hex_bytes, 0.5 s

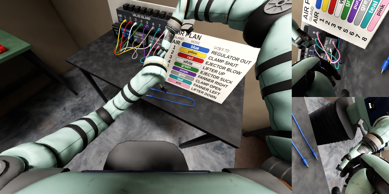R 65 310 441, -38 89 23, -32 11 -94, 14, tips 14 21 90, 14 58 92, 6 36 62. L -4 375 352, -41 89 20, -33 6 -94, 13, tips 15 -21 90, 14 -58 92, 5 -37 62. Base. Head 0 52. Camera 519, 0 85 52, 100 0 0

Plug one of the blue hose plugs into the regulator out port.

7FD7FC805800800800D348008008008008008008008008007FD7FC805800800800D4B8008008008008008008008008006CB591890800800
